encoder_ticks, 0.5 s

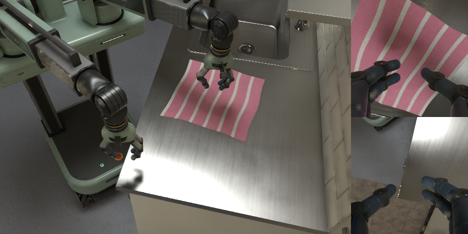R joints -12 96 170 0 -95 -50, 628 -47 985, 2 1 -100, 47 88 2, 38, tips 0 -29 145, 12 26 146, -12 26 146. L joints 17 100 125 0 -100 45, 565 327 1011, 0 -1 -100, -47 -88 0, 30, tips 0 26 144, 12 -22 145, -12 -22 145. Torso joints 653. Camera 1126 -200 1836, -50 33 -80, 54 84 2
1914,3146,170,2053,962,1477,38,0,-29,145,12,26,146,-12,26,146,2242,3184,125,2052,914,2558,30,0,26,144,12,-22,145,-12,-22,145,653

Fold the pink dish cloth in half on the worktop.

1780,3164,203,2050,954,1733,39,0,-29,146,12,28,146,-12,28,146,2325,3193,107,2046,904,2353,40,0,29,146,12,-28,147,-12,-28,147,653
